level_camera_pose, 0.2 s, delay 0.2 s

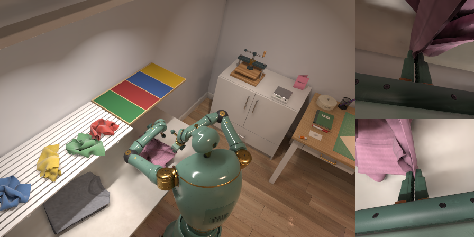R 89 1411 1100, -21 96 15, 58 0 81, 4. L -124 1412 1252, -50 79 36, -58 0 -81, 5. Base. Camera 2302, 5 70 71, 100 -8 0
R522853525479596515558500581004 L469853563450579536442500419005 B500500500

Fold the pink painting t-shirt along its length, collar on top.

R522853525479597515558500581004 L469853563450579536442500419003 B537448500
